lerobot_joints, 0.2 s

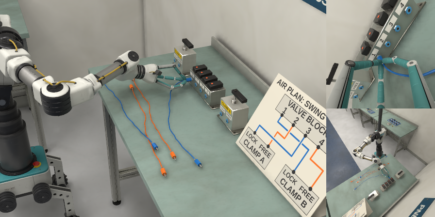R joints 87 76 -77 108 -145 38 58, 762 -373 929, 93 1 -36, -36 0 -93, 2, tips 0 -1 196, 8 6 198, -9 6 199. Torso joints 219. Base. Camera 64 -1983 1947, 29 78 -56, 93 -36 -1
{"j1.pos": 86.8, "j2.pos": 75.8, "j3.pos": -77.0, "j4.pos": 108.4, "j5.pos": -145.1, "j6.pos": 38.5, "j7.pos": 57.8, "grip.pos": 1, "thumb_x.pos": 0.0, "thumb_y.pos": -1.3, "thumb_z.pos": 196.4, "index_x.pos": 8.2, "index_y.pos": 6.4, "index_z.pos": 198.4, "middle_x.pos": -9.2, "middle_y.pos": 6.2, "middle_z.pos": 198.6, "t1.pos": 218.8, "forward.pos": 0.0, "left.pos": 0.0, "turn_left.pos": 0.0}

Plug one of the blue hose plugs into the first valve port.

{"j1.pos": 86.0, "j2.pos": 76.3, "j3.pos": -76.5, "j4.pos": 109.5, "j5.pos": -146.9, "j6.pos": 38.5, "j7.pos": 59.3, "grip.pos": 0, "thumb_x.pos": 0.0, "thumb_y.pos": -2.7, "thumb_z.pos": 196.8, "index_x.pos": 0.0, "index_y.pos": -0.1, "index_z.pos": 196.3, "middle_x.pos": -0.3, "middle_y.pos": -0.1, "middle_z.pos": 196.0, "t1.pos": 218.8, "forward.pos": 0.4, "left.pos": 0.0, "turn_left.pos": 0.0}
